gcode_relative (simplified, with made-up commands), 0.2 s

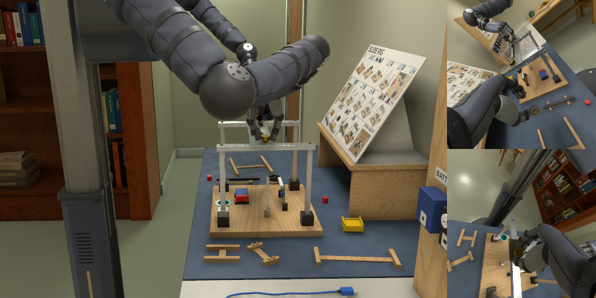R 362 -117 1078, 0 0 -100, -86 50 0, 19, tips 15 28 125, 24 62 125, 6 62 126, -10 41 65, -21 39 59. L 358 261 1042, 2 -14 -99, -14 98 -14, 33, tips 15 -23 124, 23 -70 125, 6 -71 125, -10 -40 66, -22 -39 59. Base. Camera 251 -1112 1362, 1 95 -30, 100 -2 -2

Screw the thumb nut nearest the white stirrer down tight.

T1 G91 G1 X0.0 Y0.0 Z0.0 A0.0 B0.0 C0.0 S3.2
T1 M100 (thumb) 0.0 5.2 -2.1
T1 M100 (index) -0.7 -2.8 -1.2
T1 M100 (middle) 0.0 -2.3 -1.1
T1 M100 (ring) 0.0 0.0 -1.0
T1 M100 (little) 0.4 0.0 -2.6
